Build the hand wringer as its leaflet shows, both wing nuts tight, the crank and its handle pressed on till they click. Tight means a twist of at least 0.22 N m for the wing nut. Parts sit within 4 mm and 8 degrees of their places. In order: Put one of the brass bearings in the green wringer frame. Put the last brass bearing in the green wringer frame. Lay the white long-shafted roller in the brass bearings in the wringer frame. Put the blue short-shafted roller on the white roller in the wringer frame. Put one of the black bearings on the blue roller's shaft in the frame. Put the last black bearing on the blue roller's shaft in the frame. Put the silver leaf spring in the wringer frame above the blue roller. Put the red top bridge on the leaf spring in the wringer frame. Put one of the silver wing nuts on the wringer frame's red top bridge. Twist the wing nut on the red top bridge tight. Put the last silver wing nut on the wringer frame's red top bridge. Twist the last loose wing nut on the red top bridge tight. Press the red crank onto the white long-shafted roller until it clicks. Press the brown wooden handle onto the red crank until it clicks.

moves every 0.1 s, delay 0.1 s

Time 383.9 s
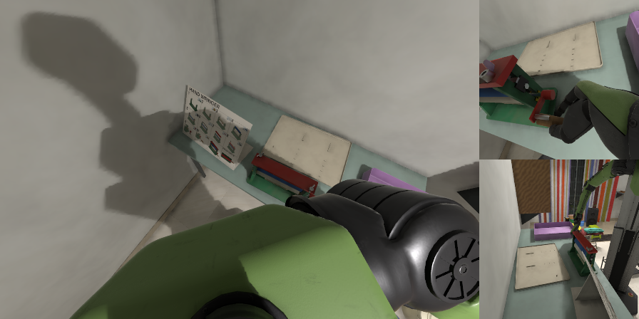C564 R589687282421560511543542580007t518531624i518561625m507545563r490543556e613584227

hold
R498499501
R499499501t505522493i501478491
R500499500
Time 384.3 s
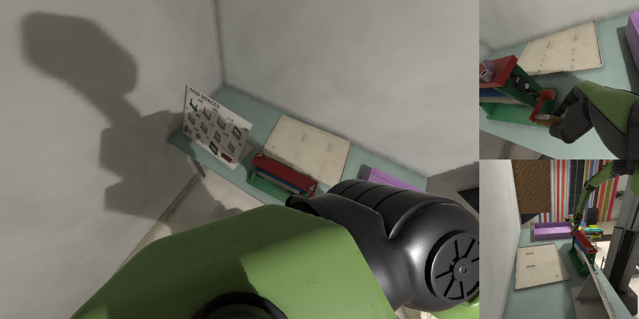C564 R589687282421560511543542580007t518531624i518561625m507545563r490543556e613584227

R501499500
R501499500t503522492i503480492
hold
hold
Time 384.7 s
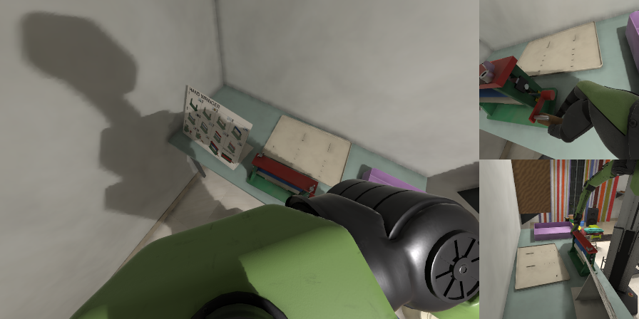C564 R590687282420560511543542580007t520531624i515561625m507545563r490543556e613584227

hold
Rt500521492i504479492
R503500498
R508500495499500500500
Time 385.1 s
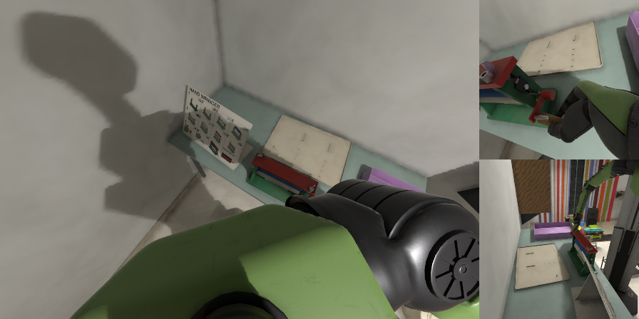C564 R590687282420559511543542580007t520531624i516561625m507545563r490543556e613583227

R512500493
R512500493t499521492i503478491
R513501493
R512501493
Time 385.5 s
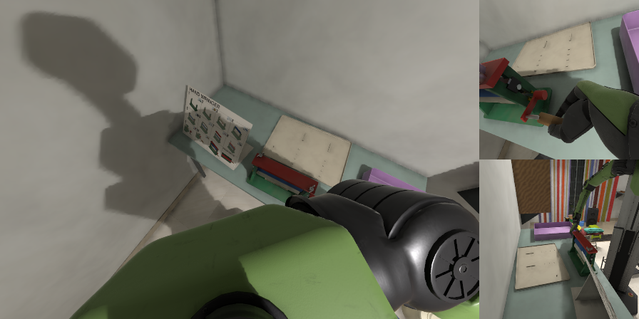C564 R595687279420560511542543580007t520531624i515561625m507545563r490543556e614583228

R512500493t499521493
R512500493
R510500495
hold
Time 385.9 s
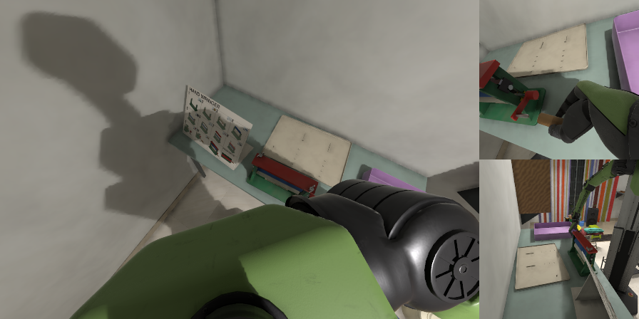C564 R601687276421560511543542580007t519531624i515561625m507545563r490543556e614583228

R501500499t499522492
hold
hold
hold
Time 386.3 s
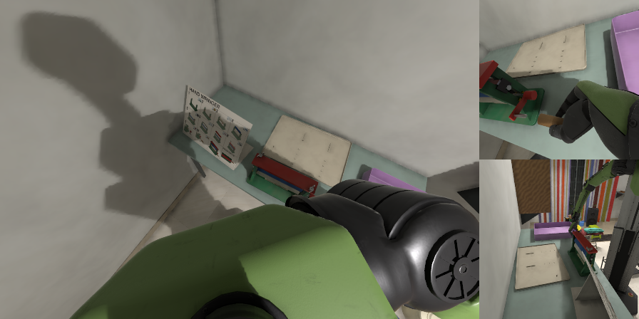C564 R601687276421560511543542580007t517531624i515561625m507545563r490543556e614583228

hold
R499495500e500495500
R499488500t500521493e500488500
R500483500e500483500
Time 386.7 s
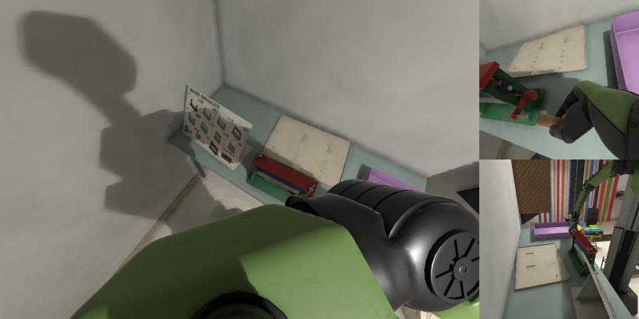C564 R601687276420560511543542580007t517531624i515561625m507545563r490543556e614584228

R500484500e499484500
R500491500e499491500
Re499498500
hold
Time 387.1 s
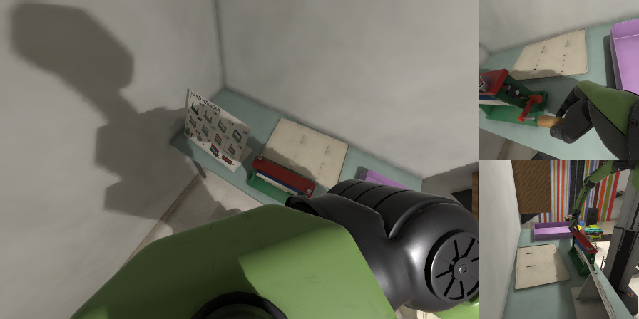C564 R601687276421560511543542580008t516531624i515561625m507545563r490543556e614583228

hold
hold
R496500503499497496500
R493501506499495493500
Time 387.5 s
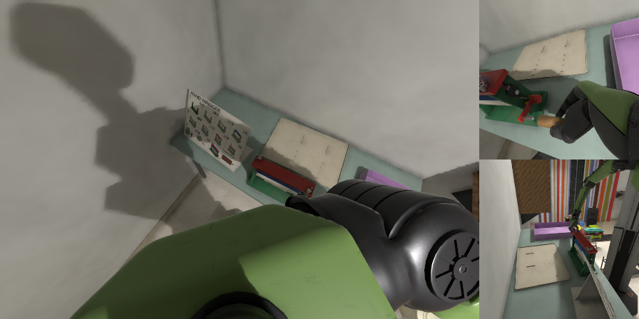C564 R601687276421560510543542580008t516531624i515561625m507545563r490543556e614583228

R493501506499495493500
R494501505499496494500
R496500503499497495500
R497500502499498496500
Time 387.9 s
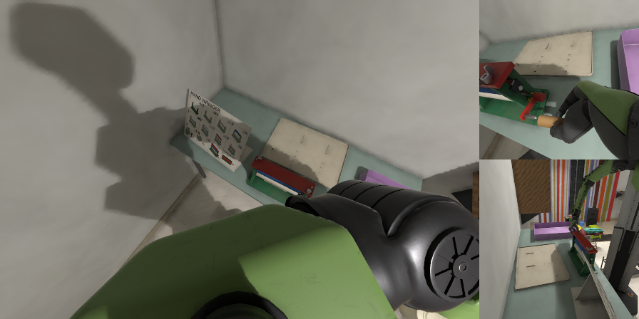C564 R598688278427568504541540582008t516531624i515561625m507545563r490543556e616580229

R498500501500499498500
hold
hold
R499500501499503501500
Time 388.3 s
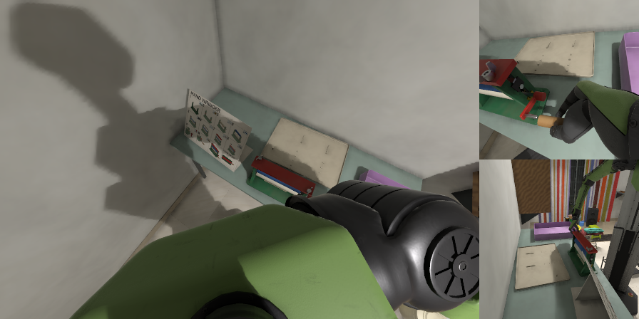C564 R598688278428570502540539583008t516531624i515561625m507545563r490543556e616580230

R499500502497506501500
R498500502498505501500
R499500501499502500500
hold
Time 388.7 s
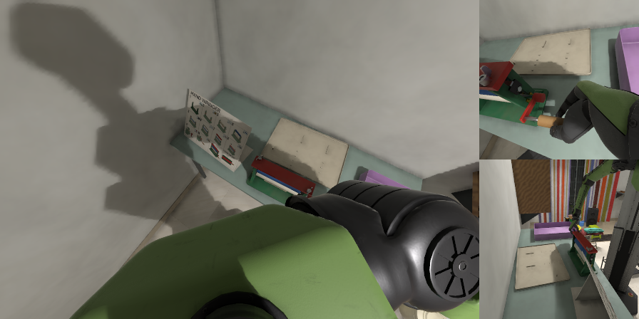C564 R597688279427569504544542579008t516531624i515561625m507545563r490543556e616580230

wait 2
R499499500
R498499500499501500500
R497499500
R497499501
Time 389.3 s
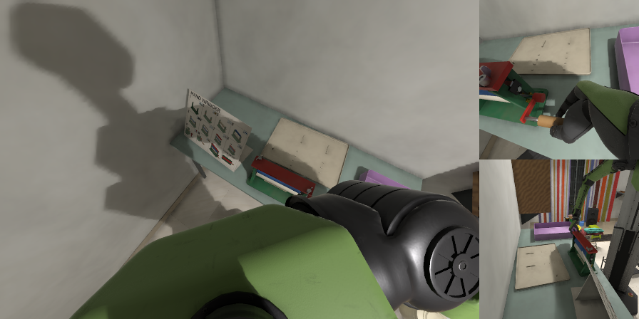C564 R597688279428569504545543578008t516531624i515561625m507545563r490543556e617579230

R497499501500500499500
R496499502
R494499503
R493499503
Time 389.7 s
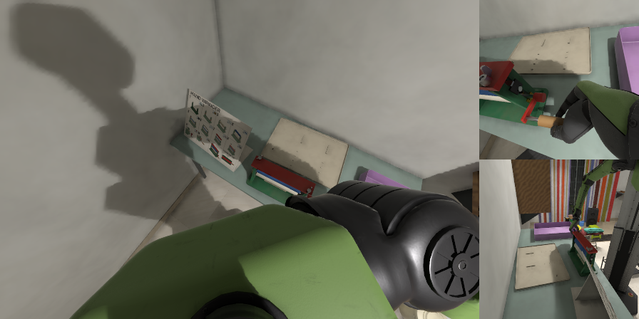C564 R596688279428569503545543578007t514531624i515561625m507545563r490543556e617579230

R499499500500500500500
hold
hold
hold
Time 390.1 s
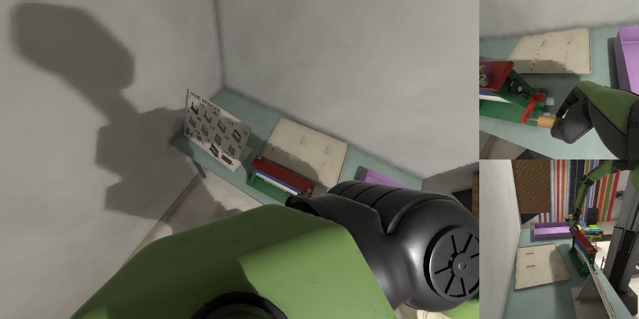C564 R596688279428570503546543578008t514531624i515561625m507545563r490543556e617579230

hold
hold
hold
R498499500501499501500
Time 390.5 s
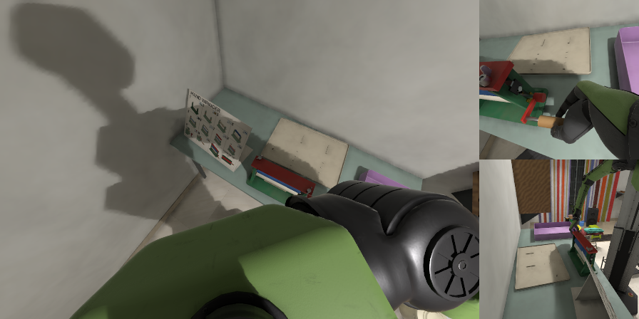C564 R596688279428570503546543578008t514531624i515561625m507545563r490543556e617579230

R498499501
R496499502
R495499502501500500500
R493499503
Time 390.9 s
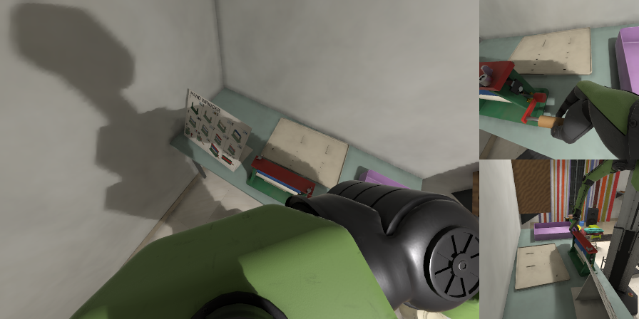C564 R596688280428569503545543578007t514531624i515561625m507545563r490543556e616579230

R491499504
R499499500500500500500
Rt507521493
R499499500
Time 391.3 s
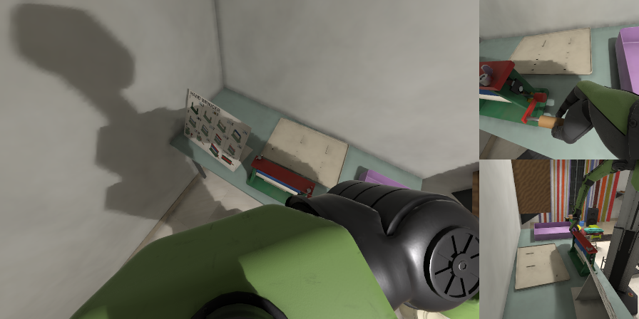C564 R596689280428569504545543578007t513531624i516561625m507545563r490543556e616579230

hold
hold
hold
hold
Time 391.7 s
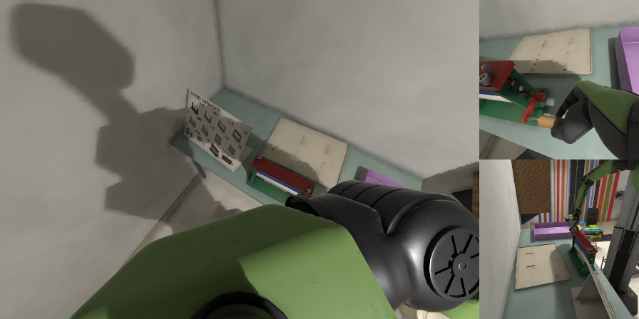C564 R596688280428569504545543578007t514531624i516561625m507545563r490543556e616579230

R499497501499500501500
R500496500498500501500
R500497500498500500500
R500498500498501500500
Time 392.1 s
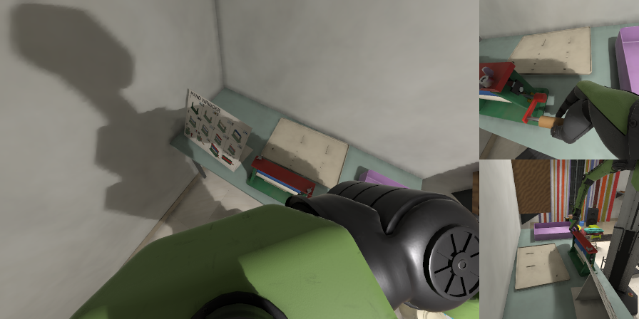C564 R596687279428569502545544578008t515531624i516561625m507545563r490543556e617578231

Rt504515496i502485495
R500499500t504509498i501491497
hold
Rt502510497
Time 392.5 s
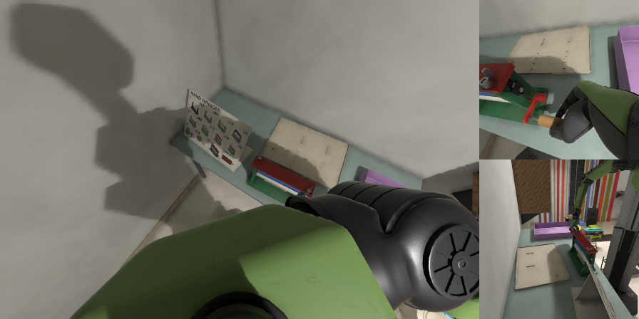C564 R596687279428569502545546577008t516530624i515561625m507545563r490543556e618577231

hold
hold
hold
R498501502
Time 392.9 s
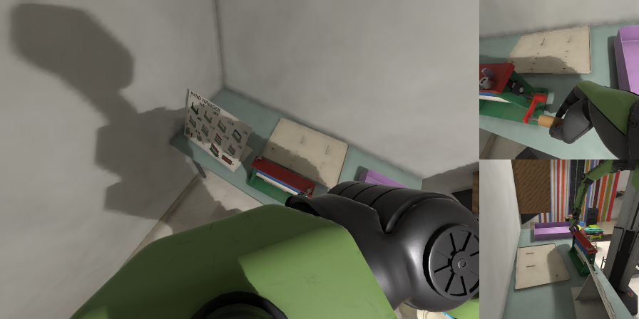C564 R596687279428569502545546577008t517530624i515561625m507545563r490543556e618577231

R497501503501500499500
R496500503
R496500503
R496500502t501510498
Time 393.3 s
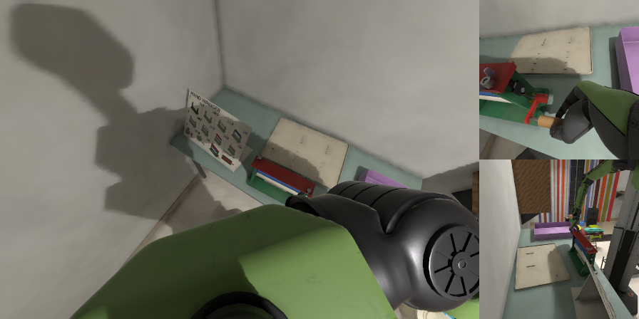C564 R595687280428569502545545577008t516530624i515561625m507545563r490543556e618577231

R496500502
R496500502
hold
hold
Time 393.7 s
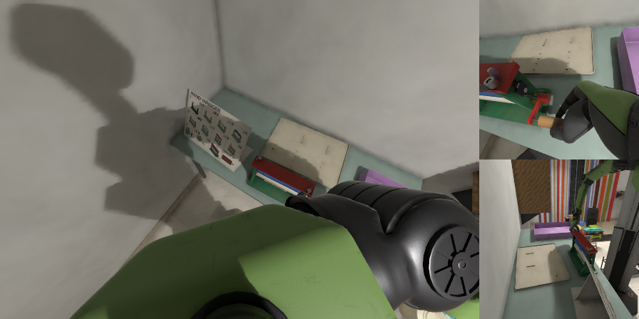C564 R594687281428570502546544577008t515530624i515561625m507545563r490543556e618578231

hold
R500500500t502511497i502489497
R502500499
R504500498
R502500499
R498500501
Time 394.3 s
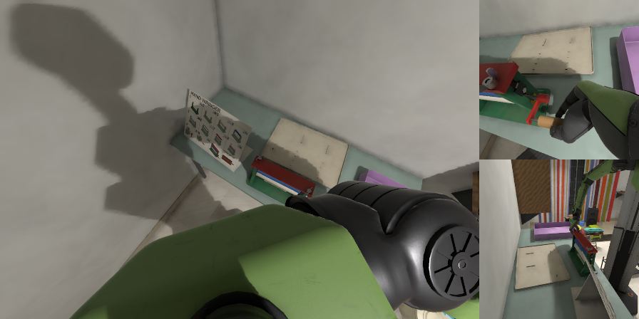C564 R595687281428569502545545577008t516530624i516561625m507545563r490543556e618577231

R496500502
R496500502
R496500502501500500500
R496500502
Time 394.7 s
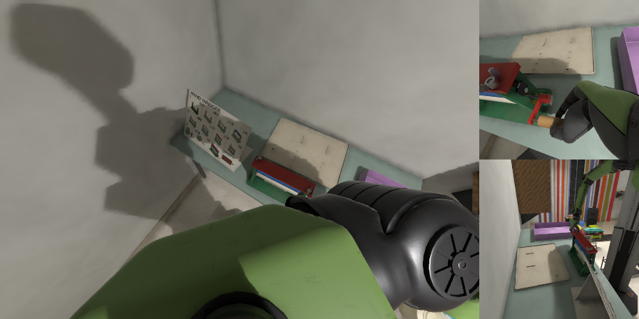C564 R593687281428570503546544577008t516530624i516561625m507545563r490543556e618578231

R496500502
R496500502
R497500502500500499500
R497500501
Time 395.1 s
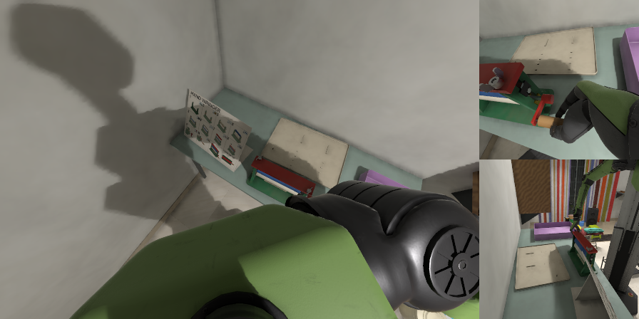C564 R592687282428570503546544577008t516530624i516561625m507545563r490543556e617578231

R498500501
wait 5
R499500500
R499500501
R498500501
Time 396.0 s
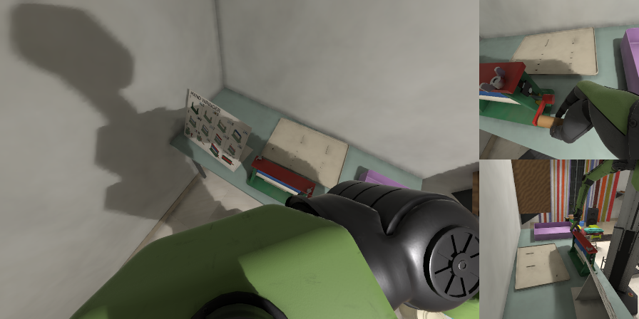C564 R591687283429570503546543578008t516530624i516561625m507545563r490543556e617578231

R498500501
R497500501
R497500502501500500500
R497500502
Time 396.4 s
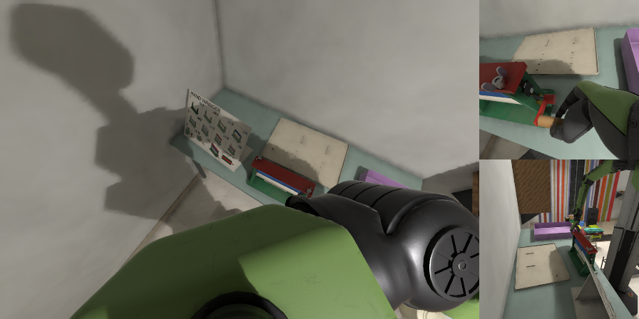C564 R590687283429570503546543577008t516530624i516561625m507545563r490543556e617579230

R496500502t502513496i501487495
R495499503t503516495i502484494
R495499503t504519494i503482493
Rt505521493i504480492
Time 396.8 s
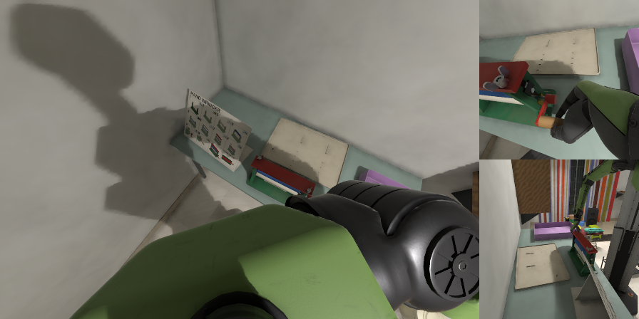C564 R589688283429570504546543578008t514530624i515561625m507545563r490543556e616579230

Rt505524492i504478491
Rt505525491i504477490
hold
R497499502t506525491
R498499502
R499499501
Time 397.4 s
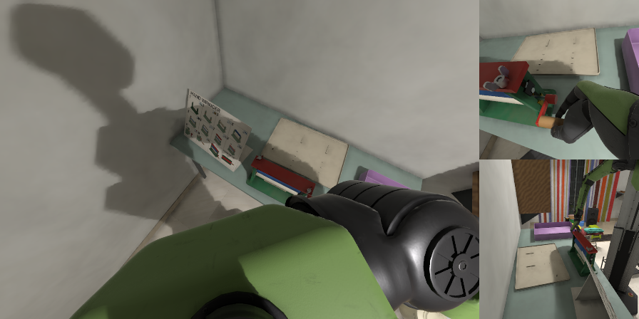C564 R589688283429570504546543578007t514531624i516560625m507545563r490543556e616579230

R500499501
R500499501
hold
hold
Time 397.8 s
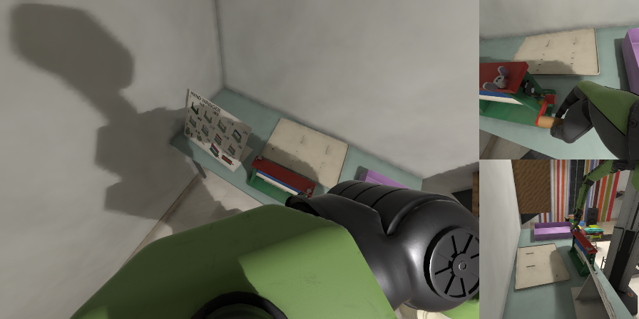C564 R590687283429570504546543578007t515531624i516560625m507545563r490543556e617579230

hold
R501500500
R503500499
R504500498499500500500t505521492i503480492
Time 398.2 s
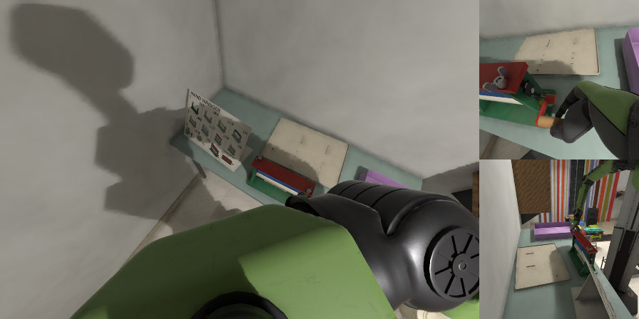C564 R590687283428570504546543578007t516531624i516560625m507545563r490543556e617579230

R504500498t504519494i502483494
Rt503521492i502480492
Rt503523492i503478491
R503501498t503524491i504477490
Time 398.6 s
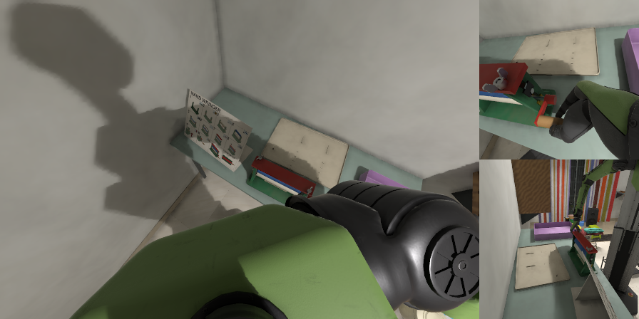C564 R591687283428570503545543578007t517531624i516561625m507545563r490543556e617579231

R503501498
Ri500476489
hold
hold
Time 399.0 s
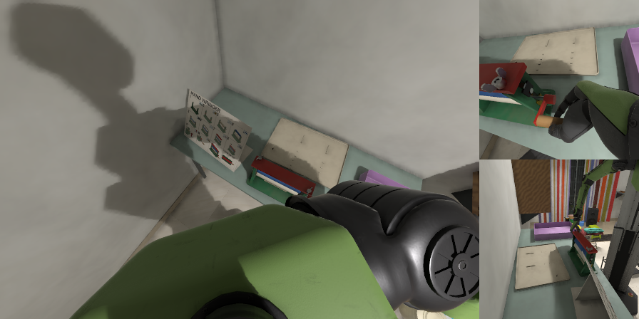C564 R591687283429570503546543578000t519537623i516556624m507545563r490543556e617578231

Rt499513495i503486494
Rt499514494
Rt496492503i499508503m500499505r500498505
Rt497496502i499504502m500499511r500497510
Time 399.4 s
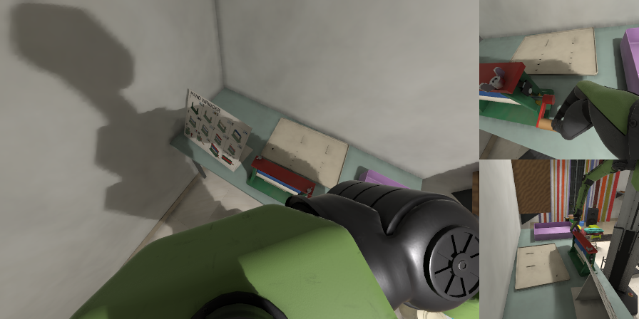C564 R591687283429570503546543578000t519542621i517551623m507545563r490543556e617578231

Rt498507498i501494498m500499508r500498507
Rt500507498i501493498m500499503
Rt500495500i500505500m500500501r500500501
R499501500501500500500t499482502i498518502m500500502r500500502
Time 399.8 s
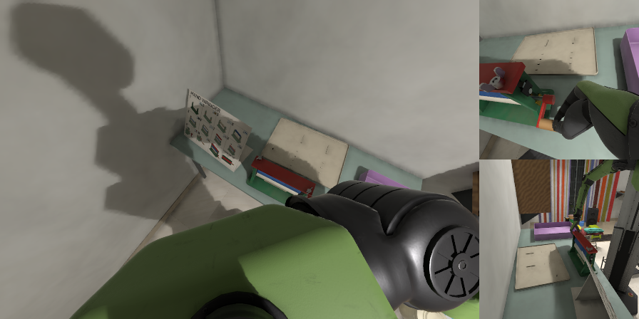C564 R591687283429570503546543578000t516541622i517553624m507543572r490541564e617578231

R499503499501500499500t499479502i498521502
R499505499502500499500
R498507499503500498500
R498509498504500498500
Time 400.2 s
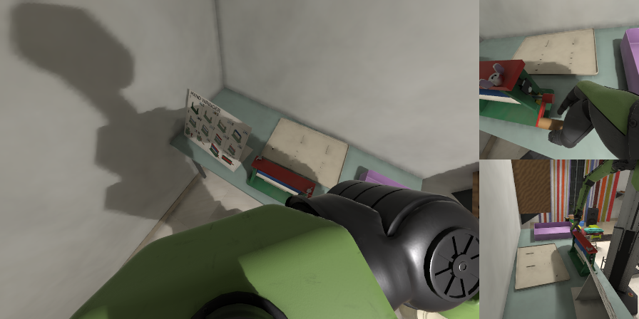C564 R591689282429571505546541579023t515520624i515573626m507543574r490541566e616580229

R498510498504500498500
R498508499
R498505499501500499500
hold
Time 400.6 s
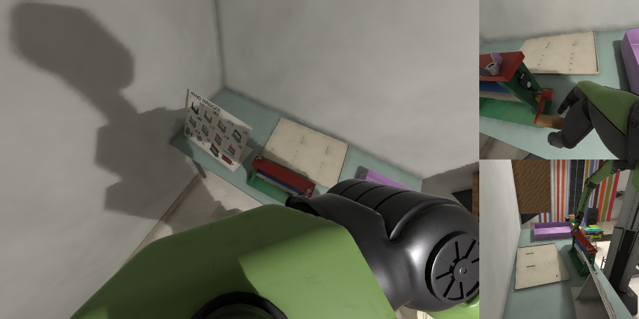C564 R590693282431572508547536580025t515519624i515574626m507543574r490541566e612585226

hold
R500500501500500500500
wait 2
R499500500t500506500i500494500
R498500500
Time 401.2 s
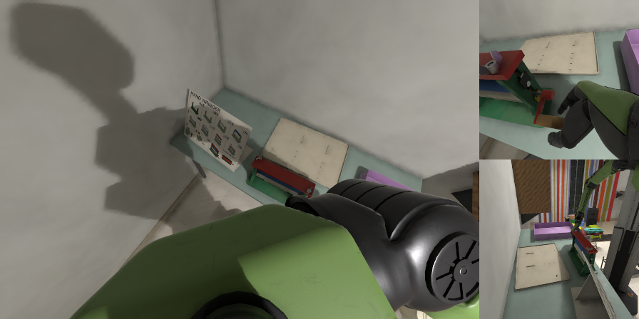C564 R590693282431572508547536581025t515519624i515574626m507543574r490541566e612586226

Rt500505500i500494500
Rt500504500i500494500
Rt500504500i500494500
Rt500504500i500494500
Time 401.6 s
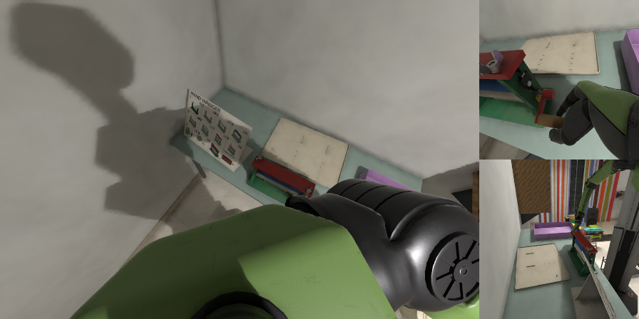C564 R590693282431572508547536581014t515526624i515566626m507543574r490541566e611586225

Rt500505500i501494500
Rt500504500i500498500
Rt500501500i501496499
R499503501501500500500t500506498i501490497m500500499r500500499
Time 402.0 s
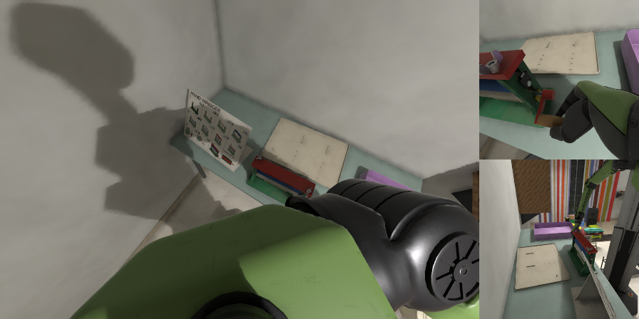C564 R590693282431572508547536581009t515529625i515563626m507543574r490541566e611586225

R500506501503500499500t501511496i502485495m500500497r500500497
R501510502504500498500t502515496i503484495
R501512503504500497500t502516495m500500497r500500497
R502513504504500497500t502516496i502488496m500500497r500500497
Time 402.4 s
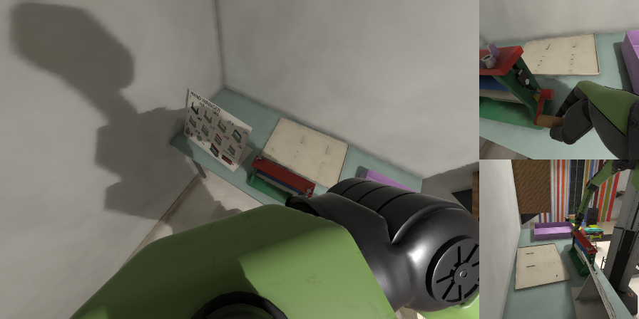C564 R590697283433573512548531582008t515528624i516559625m507543571r490541563e609589225

R503513506505500498500m500500497
R504513508505500497500m500500497r500500497
R505512510504500497500
R506510512504500498500m500500497r500501497
